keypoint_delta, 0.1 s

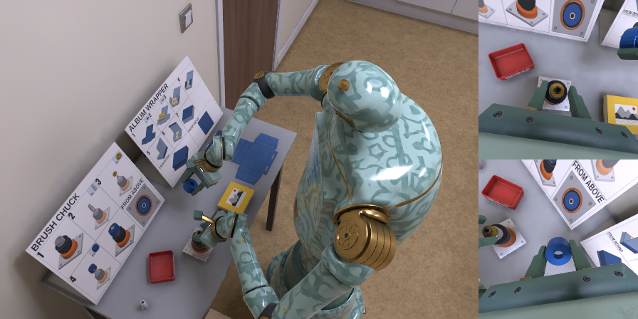R -155 1194 780, -54 83 -12, -63 -30 72, 43. L -117 1237 632, -54 78 30, 49 0 87, 40. Base. Camera 2137, 1 80 60, 100 -1 0

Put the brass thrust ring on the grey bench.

R500500500494497507506503493 L497506502500500500500500500 B500500500
